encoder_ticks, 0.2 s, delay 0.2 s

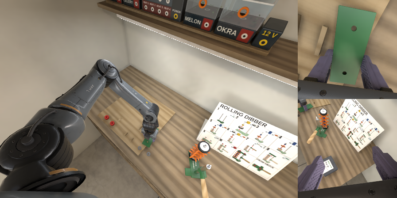R joints 145 64 -132 81 -64 55 -150, 542 -398 553, 30 66 -69, 94 -10 32, 94. L joints 77 54 -123 104 -49 -17 -15, 366 317 21, 0 0 -100, 49 -87 0, 56. Torso joints 673. Base. Camera 200 63 839, 32 52 -79, 85 -53 0
3697,2779,548,2967,1319,2670,339,94,2928,2663,649,3236,1491,1852,1882,56,673,0,0,2048

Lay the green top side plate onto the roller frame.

3696,2778,548,2966,1319,2670,339,94,2963,2682,665,3276,1445,1858,1905,42,673,0,0,2048
